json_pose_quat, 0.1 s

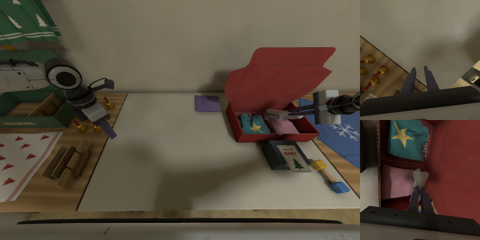R 567 -571 112, 59 -1 -81, 81 -1 59, 8. L 425 286 142, 0 0 -100, -65 -76 0, 28. Base. Head 0 50. Camera 147 0 553, 64 0 -77, 0 -100 0
{"right": {"position": [0.567, -0.571, 0.112], "rotation": [0.219, 0.677, 0.668, 0.216], "gripper": 0.008}, "left": {"position": [0.425, 0.286, 0.142], "rotation": [0.000, -0.938, 0.346, 0.002], "gripper": 0.028}, "base": [0.000, 0.000, 0.000], "head": [-0.001, 0.872]}

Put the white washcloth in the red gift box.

{"right": {"position": [0.554, -0.571, 0.099], "rotation": [0.204, 0.682, 0.672, 0.204], "gripper": 0.005}, "head": [-0.002, 0.870]}
